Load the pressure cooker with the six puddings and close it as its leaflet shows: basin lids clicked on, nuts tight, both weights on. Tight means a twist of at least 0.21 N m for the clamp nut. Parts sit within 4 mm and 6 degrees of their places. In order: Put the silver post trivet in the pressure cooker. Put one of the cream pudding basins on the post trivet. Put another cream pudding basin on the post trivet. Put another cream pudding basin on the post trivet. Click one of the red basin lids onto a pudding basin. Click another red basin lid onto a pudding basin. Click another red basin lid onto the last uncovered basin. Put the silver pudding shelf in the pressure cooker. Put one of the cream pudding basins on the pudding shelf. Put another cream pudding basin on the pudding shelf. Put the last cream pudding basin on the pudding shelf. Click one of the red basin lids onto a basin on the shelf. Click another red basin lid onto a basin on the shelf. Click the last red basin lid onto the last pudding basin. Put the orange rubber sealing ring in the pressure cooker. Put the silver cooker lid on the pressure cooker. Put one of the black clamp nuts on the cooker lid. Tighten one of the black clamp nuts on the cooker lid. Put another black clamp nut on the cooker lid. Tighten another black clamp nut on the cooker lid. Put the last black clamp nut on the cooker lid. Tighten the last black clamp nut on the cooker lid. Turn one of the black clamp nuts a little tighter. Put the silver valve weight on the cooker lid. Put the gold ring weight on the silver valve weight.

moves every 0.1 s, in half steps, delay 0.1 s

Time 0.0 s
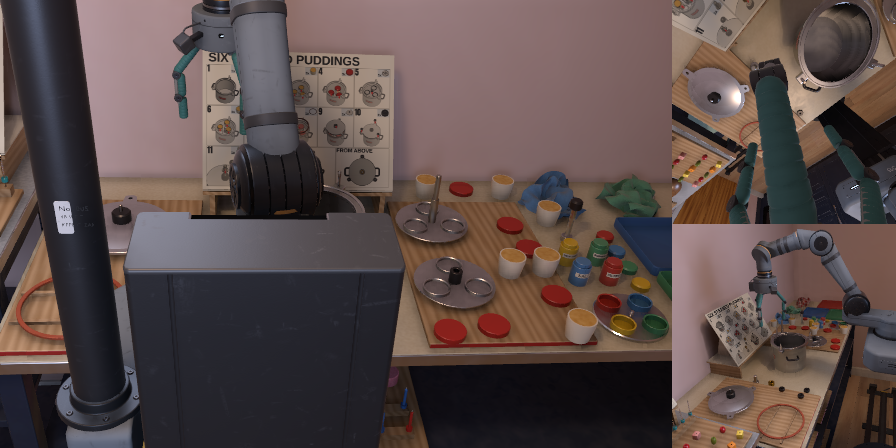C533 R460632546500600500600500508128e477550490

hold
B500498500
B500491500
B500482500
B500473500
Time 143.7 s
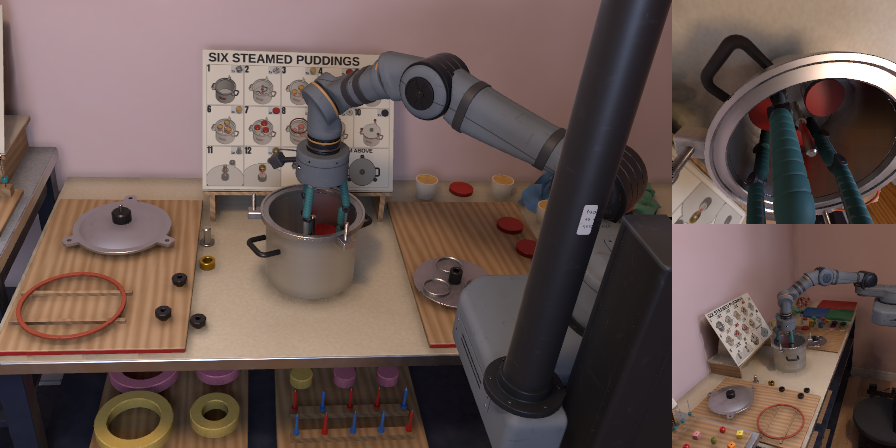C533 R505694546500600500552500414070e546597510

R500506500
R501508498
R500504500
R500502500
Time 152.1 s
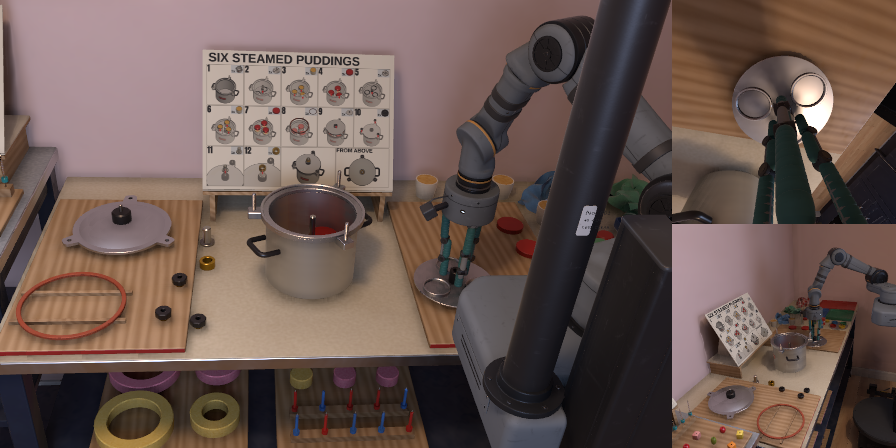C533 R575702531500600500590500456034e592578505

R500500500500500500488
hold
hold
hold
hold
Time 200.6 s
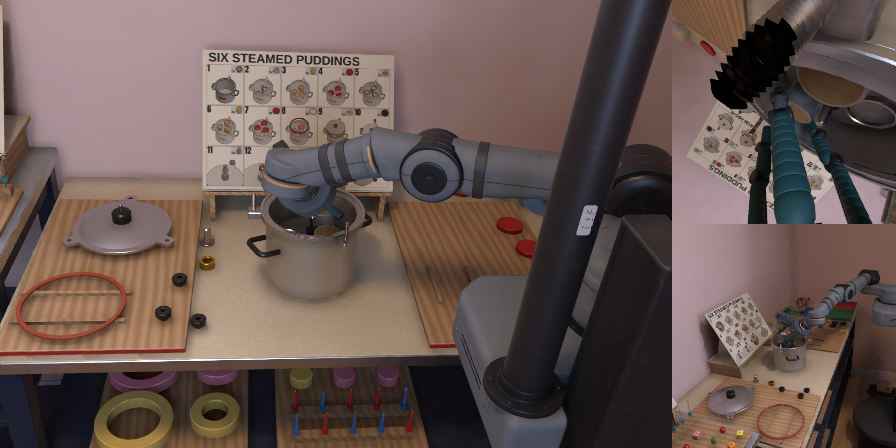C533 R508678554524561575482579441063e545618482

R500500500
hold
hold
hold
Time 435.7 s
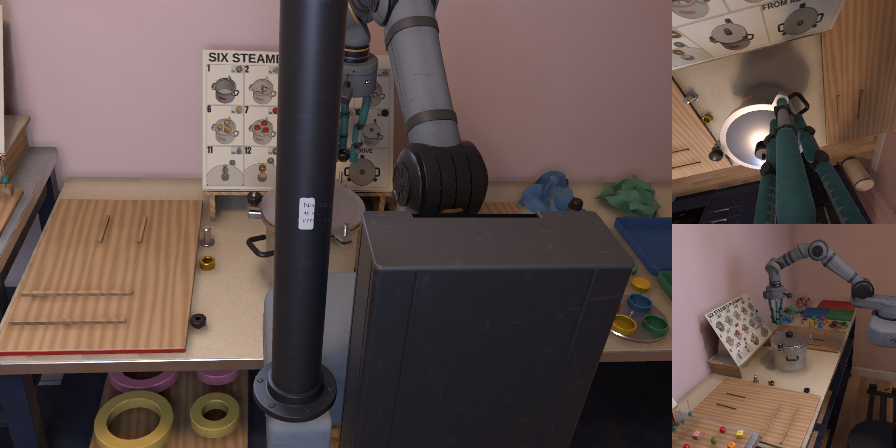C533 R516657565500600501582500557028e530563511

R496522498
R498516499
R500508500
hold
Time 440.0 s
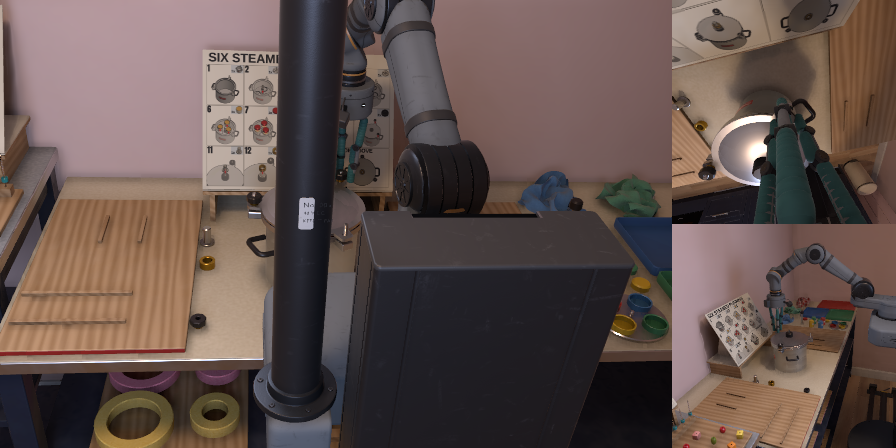C533 R515667565499600501582500557028e529567514

hold
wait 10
R500500500498500499500
hold
hold
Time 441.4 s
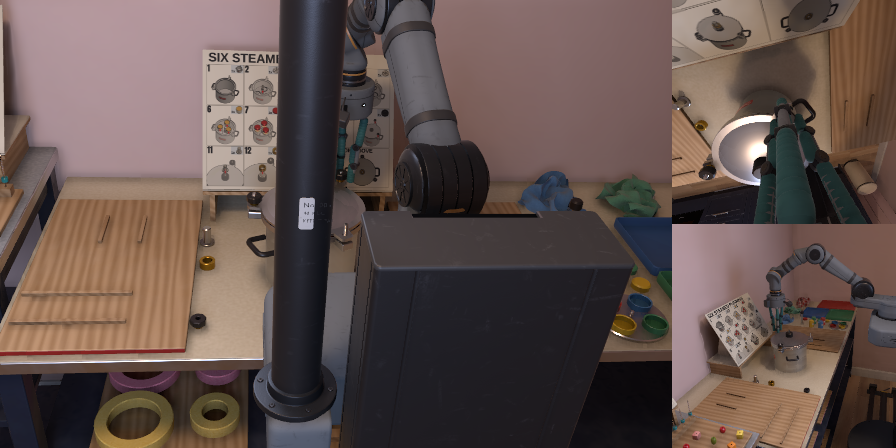C533 R515667565500600500582500557028e529567514

R500500500500500500500
R500500500500510500500
R500500500500522500500
R500500500500530500500
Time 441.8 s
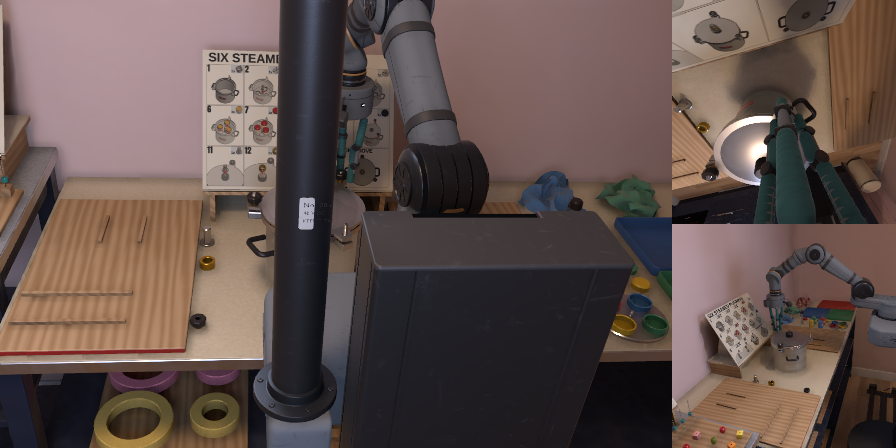C533 R515667565500600500585500552028e529567514

R500500500500530500500
R500500500500530500500
R500500500500530500500
R500500500500530500500
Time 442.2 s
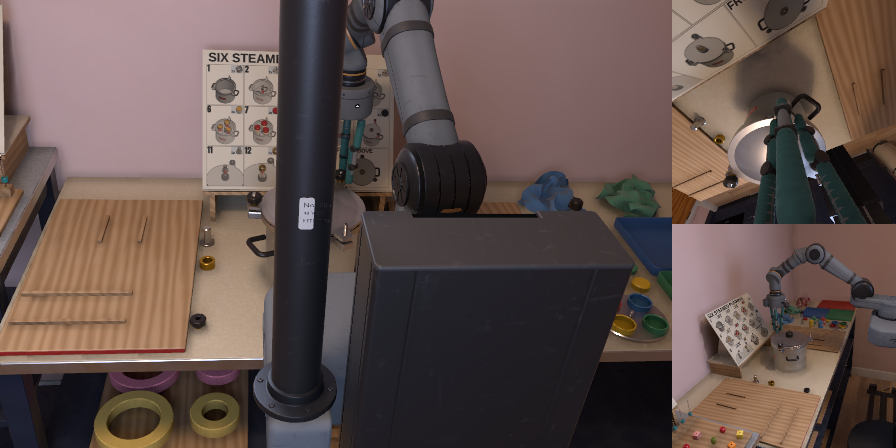C533 R515667565500600500595500531028e528567514

R500500500500530500500
R500500500500530500500
R500500500500530500500
R500500500500530500500
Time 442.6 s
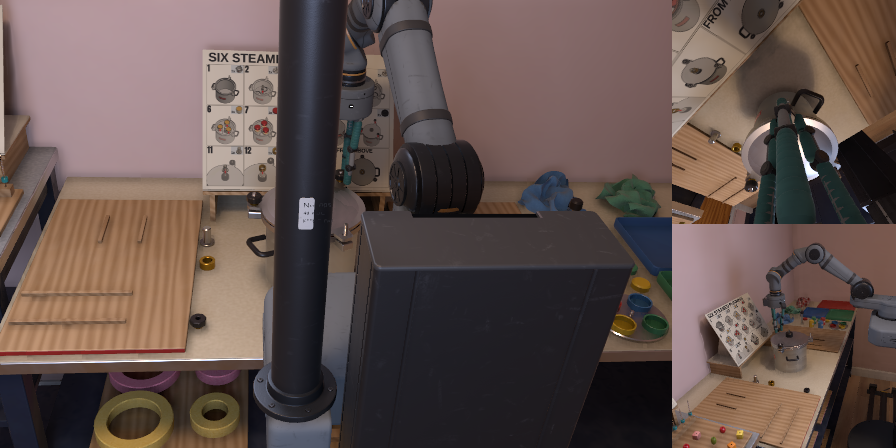C533 R515667565500600501600500508028e528566514

R500500500500530500500
R500500500499530502500
R500500500499530502500
R500500500500530500500
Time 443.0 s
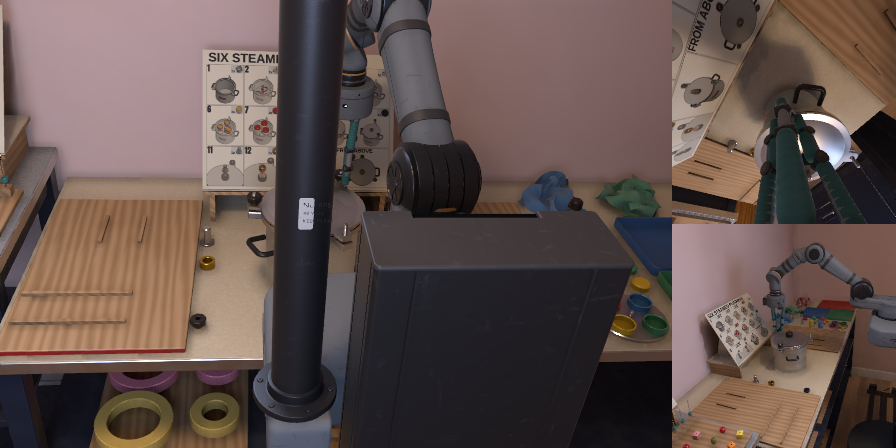C533 R516667565500600500599501485028e528566514

R500500500500530500500
R500500500500530500500
R500500500500528500500
R500498500499518502500
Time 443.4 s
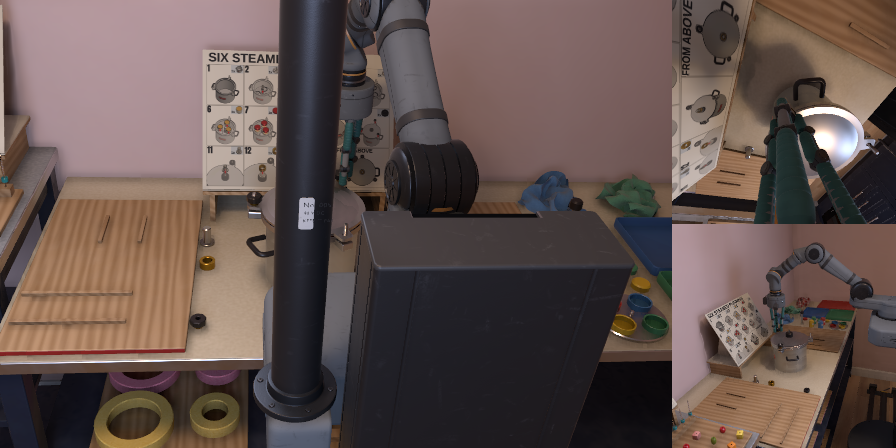C533 R516667565500600501593500463028e527566514

hold
R500498500500502500500
hold
hold
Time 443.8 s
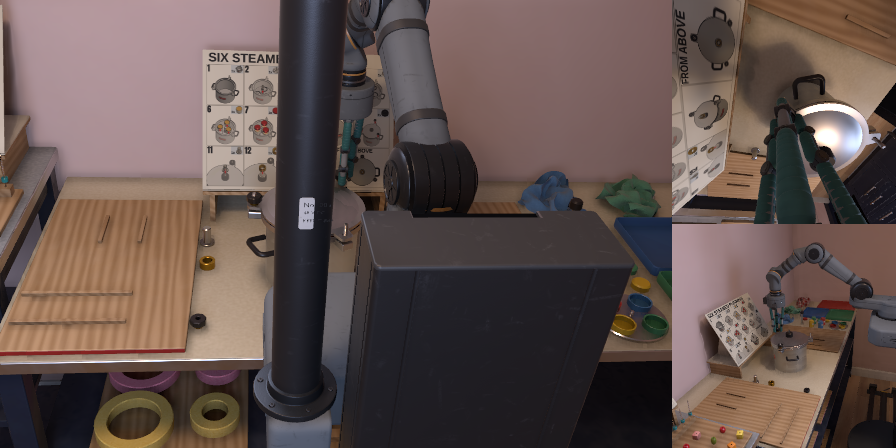C533 R516667565500600501590501457028e527566514

R500498500500502500500
R500498500500524500500
R500498500499552502500
R500498500499566502500
R500498500500570500500
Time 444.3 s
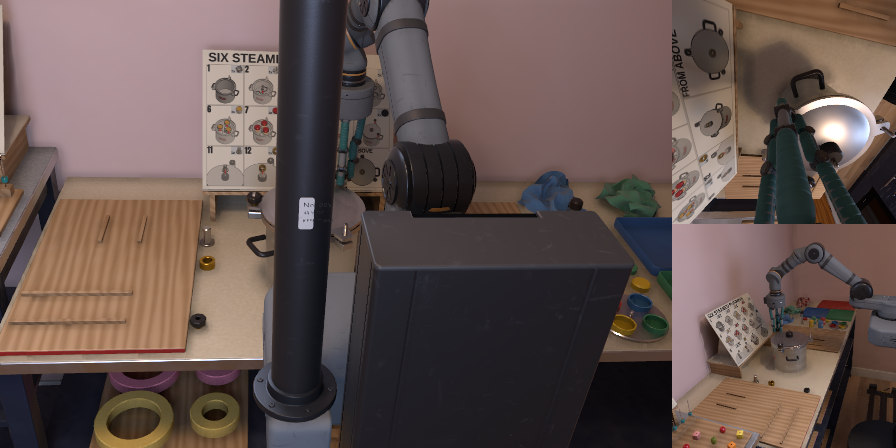C533 R516668565500600501580501440028e527566514

R500498500500570500500
R500498500499570502500
R500498500499570502500
R500498500499572502500
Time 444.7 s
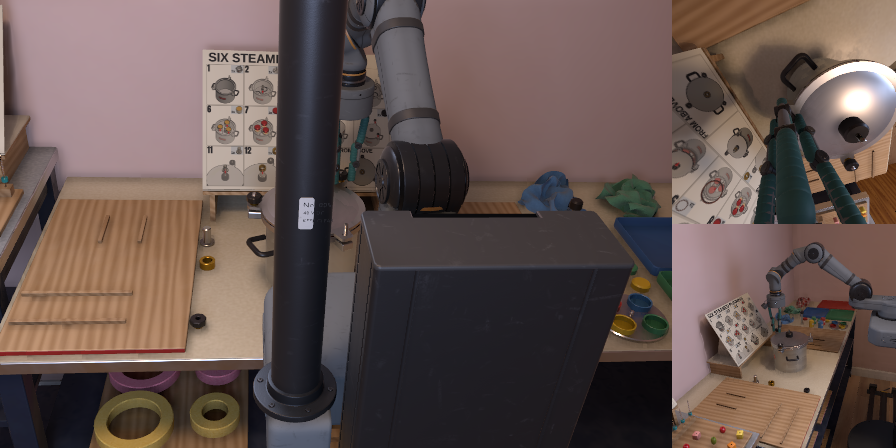C533 R516668565500600501538501408028e526565514

R500498500499572502500
R500500500499570502500
R500500500499570502500
R500500500499570502500
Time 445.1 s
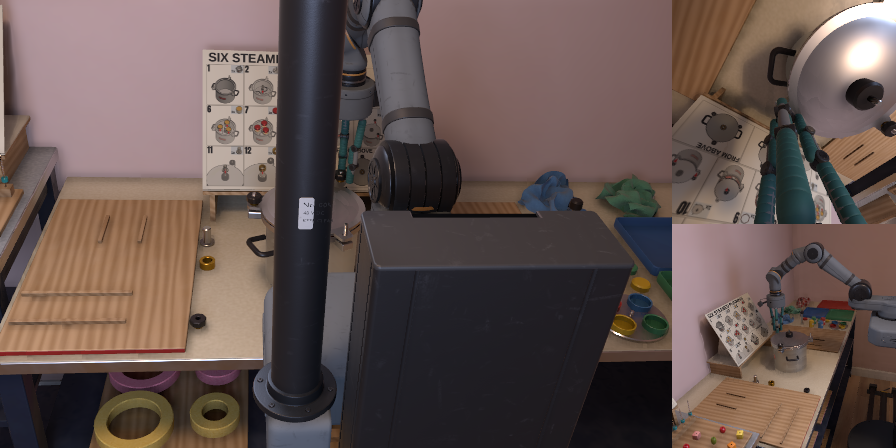C533 R516668565500600500484500401028e524565514

R500498500499570502500
R500498500499570502500
R500498500500570500500
R500498500500570500500
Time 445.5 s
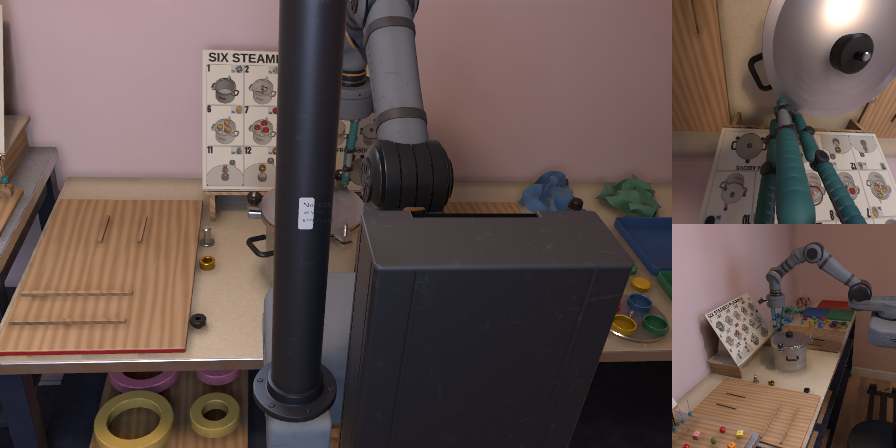C533 R516668565500600500436500423028e523565514

R500498500499570502500
R500498500499568502500
R500498500500546500500
R500498500500518500500
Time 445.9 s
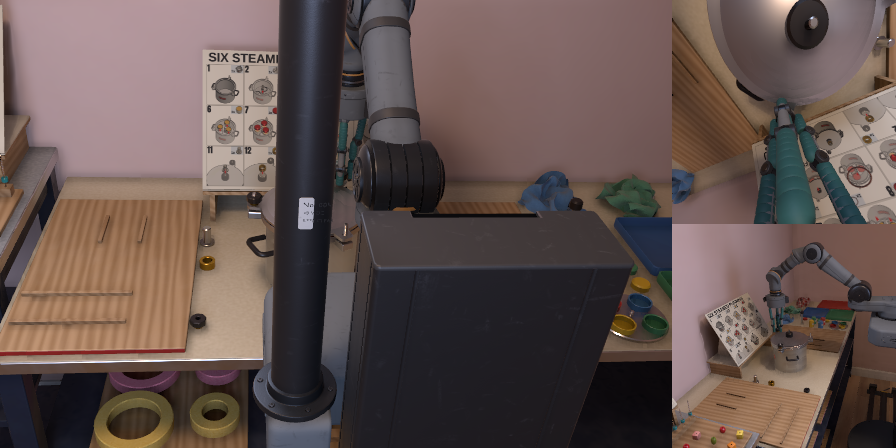C533 R516668565499600500406500467028e522565513

hold
hold
R500500500500500500515
hold
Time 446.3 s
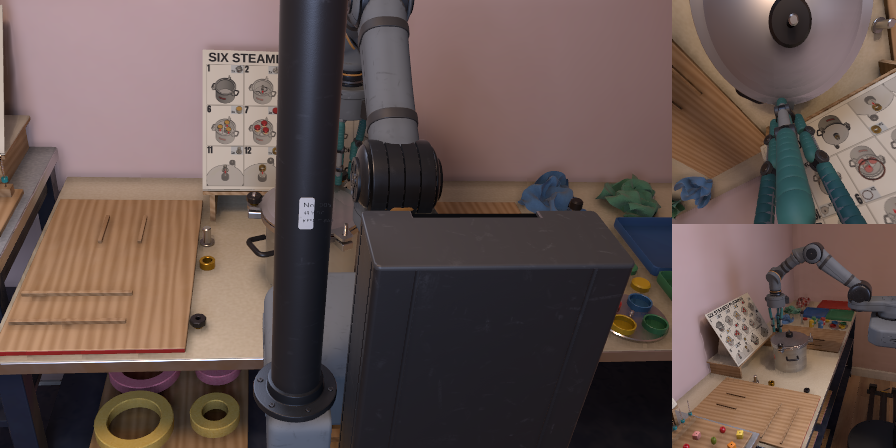C533 R516668565500600500403500475028e522565513

hold
hold
hold
hold
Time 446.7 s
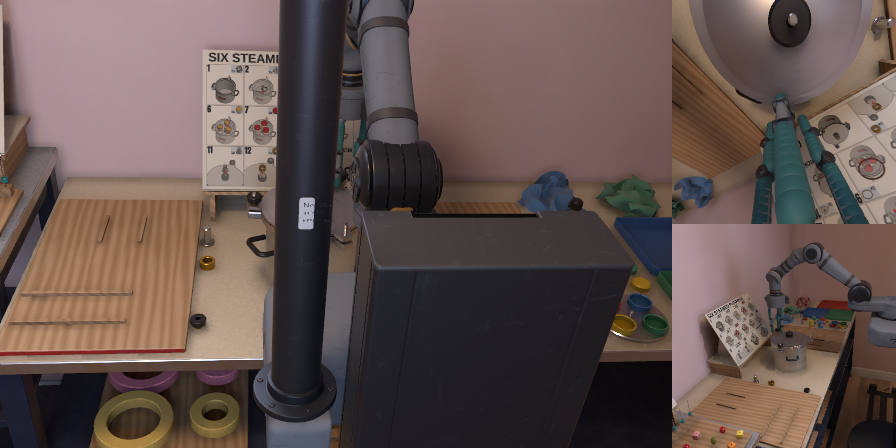C533 R516668565500600501403500475043e522565513

hold
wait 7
R500500500500490500500
R500500500500466500500
R500500500500448500500
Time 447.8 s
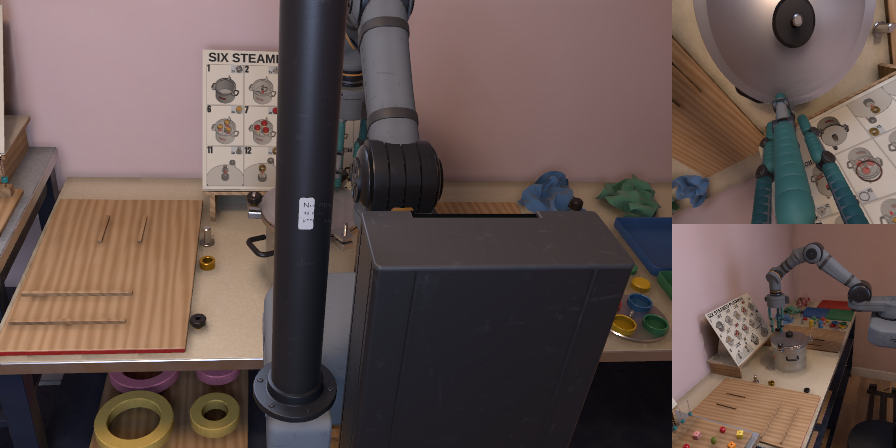C533 R516668565500600500405500468043e522565514

R500500500500440500500
R500500500500440500500
R500500500500440500500
R500500500500440500500
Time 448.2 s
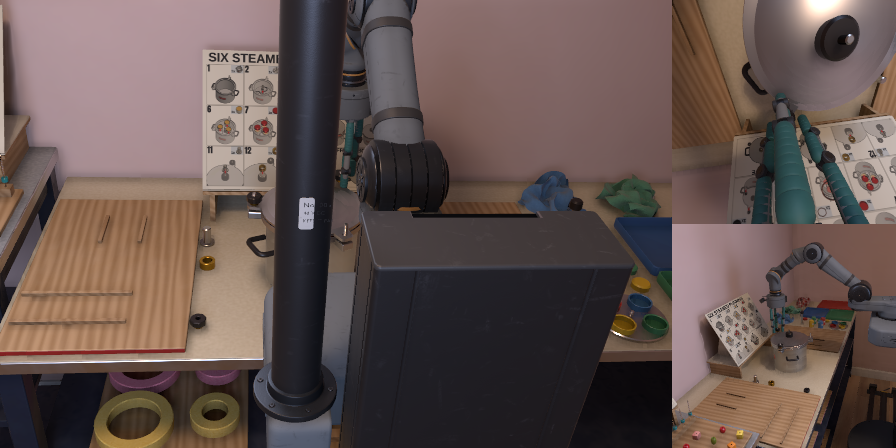C533 R516668565500600500429500430043e523565514

R500500500500440500500
R500500500502440501500
R500500500502440501500
R500500500500440500500
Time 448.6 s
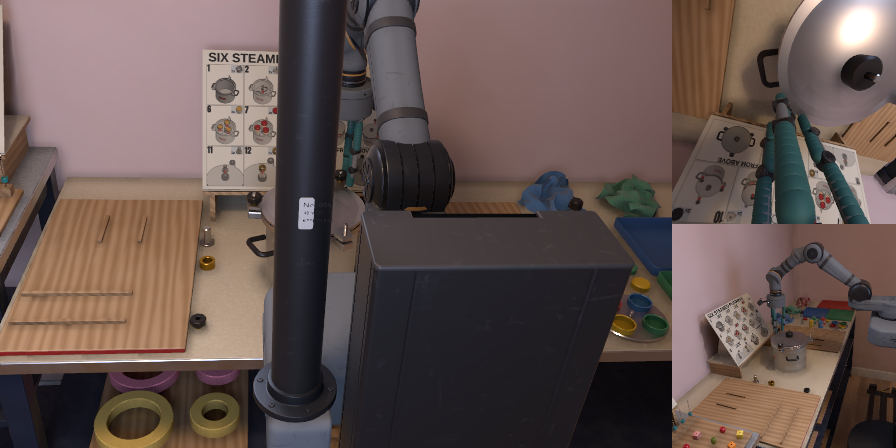C533 R516668565500600501468501405043e524565514

R500500500500440500500
R500500500500440500500
R500500500500442500500
R500500500500442500500
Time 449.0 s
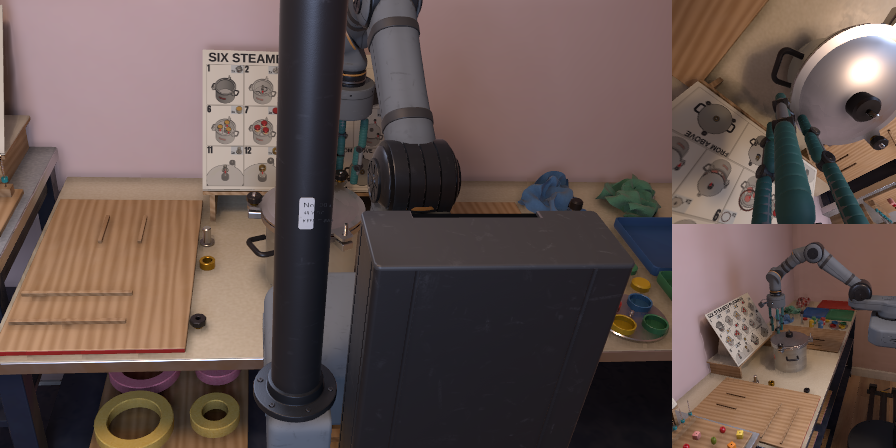C533 R516668565500600501514501401043e524565514

R499500502500440500500
R499500502500440500500
R500500500500440500500
R500500500500440500500
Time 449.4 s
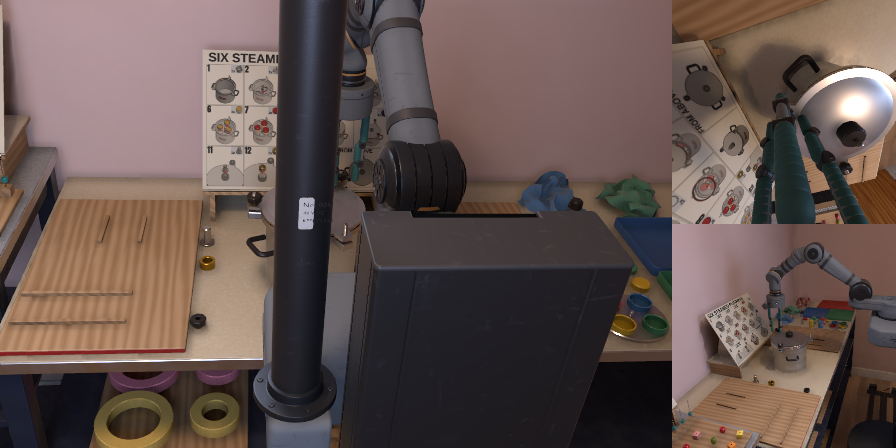C533 R516668565500600500556501417043e525565514

R503500499500440500500
R501500498500440500500
R500500500500440500500
R500500500500440500500
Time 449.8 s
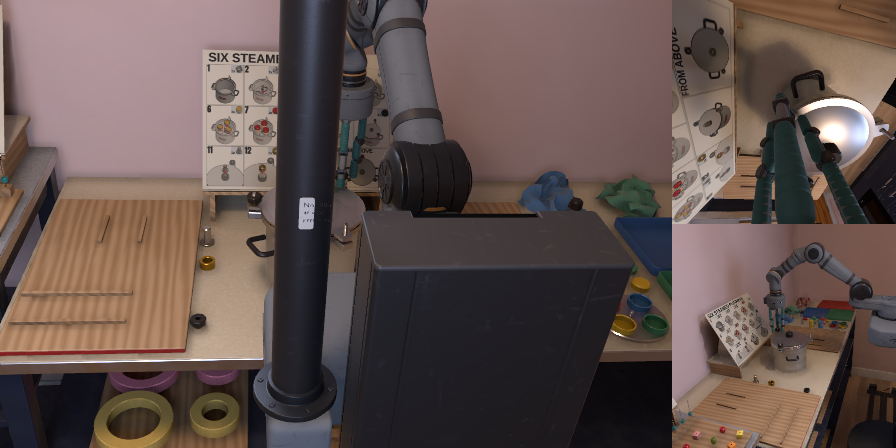C533 R516668565500600500588501452043e526565514

R502500501500440500500
R499500502500440500500
R499500502500440500500
R498500499500440500500
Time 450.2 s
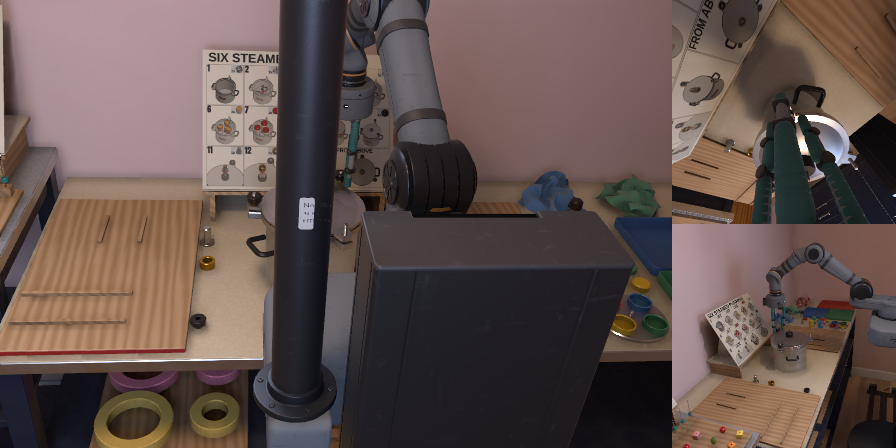C533 R516668565500600500600500496043e527566514

R500500500500450500500
R500498500500474500500
R500500500
hold
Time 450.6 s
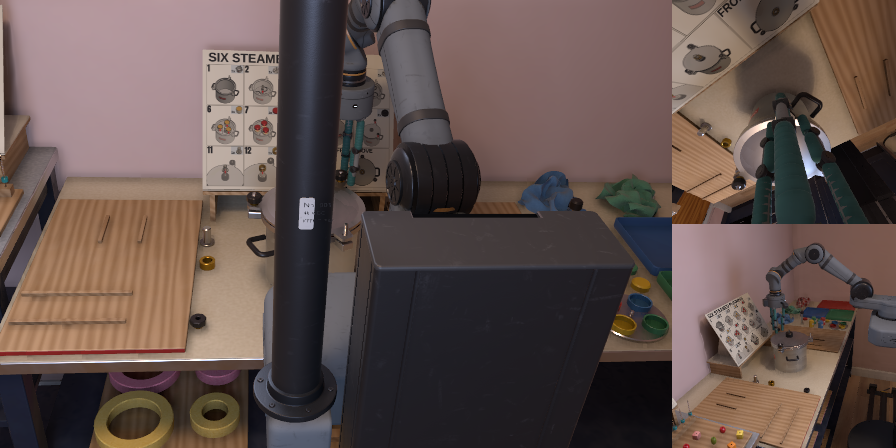C533 R515667565500600500597500526043e528566514

hold
hold
R501500498
hold
hold
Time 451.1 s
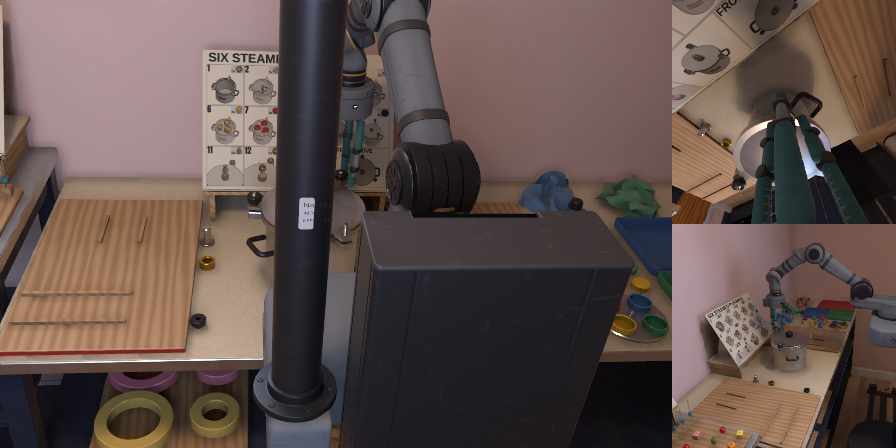C533 R516668565500600500597500525043e528566514

R500498500500500500460
R500500500500500500460
R500500500500500500460
R500500500500500500461
hold
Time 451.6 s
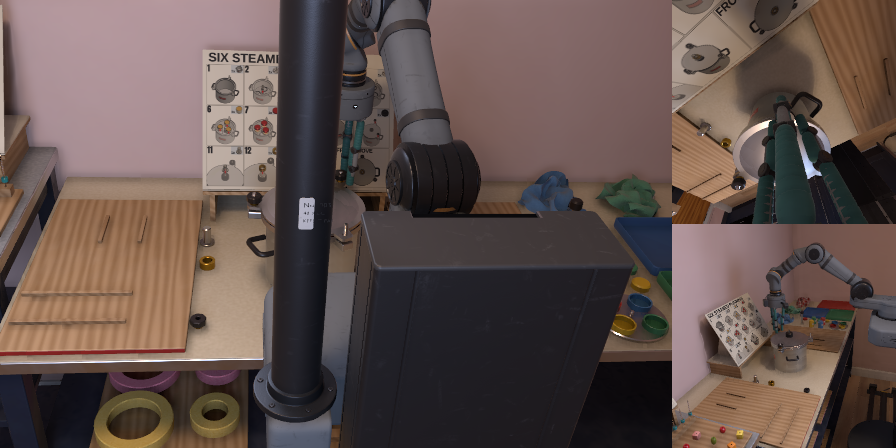C533 R516668565500600500597500525031e528566514

hold
hold
hold
hold
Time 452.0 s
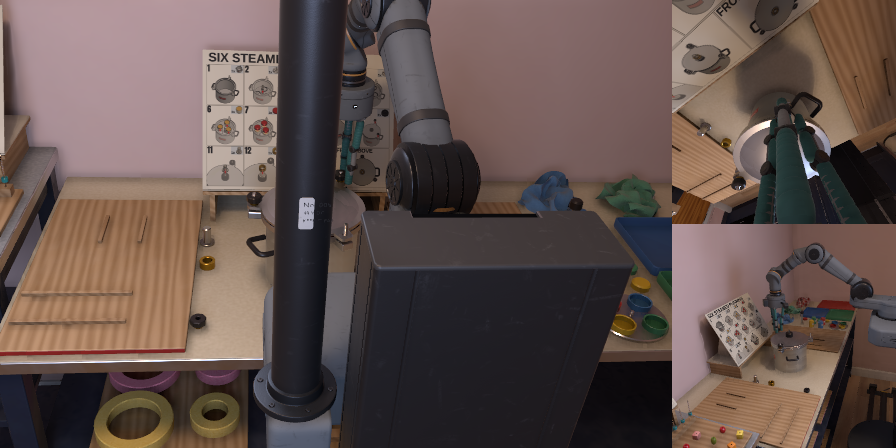C533 R516668565500600500597500525028e528566514

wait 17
R500500500500512500500
R500500500500542500500
R500500500498568499500
R500500500497578501500
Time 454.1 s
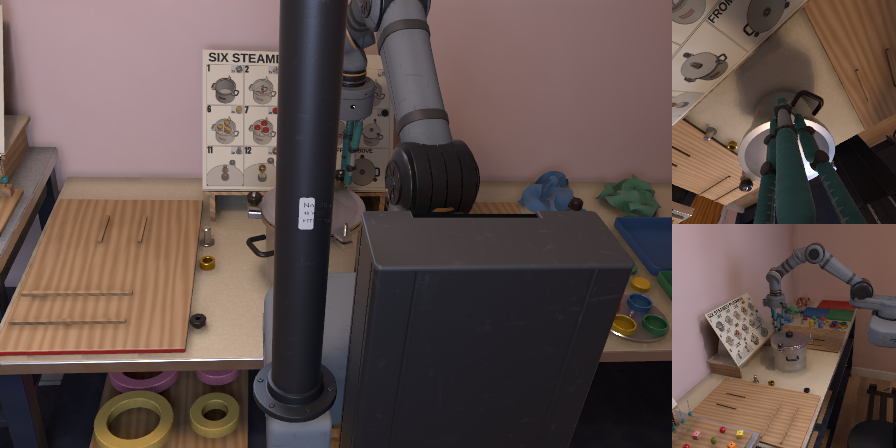C533 R516668565500600501599500511027e527566514

R500500500500578500500
R500500500500578500500
R500500500499578502500
R500500500500576500500
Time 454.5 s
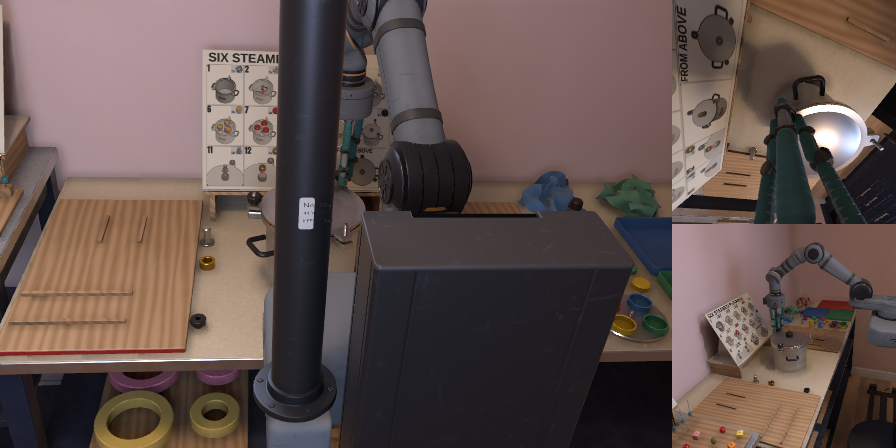C533 R516668565500600500588500453027e526566514

R500500500500576500500
R500500500499578502500
R500500500500578500500
R500500500500578500500
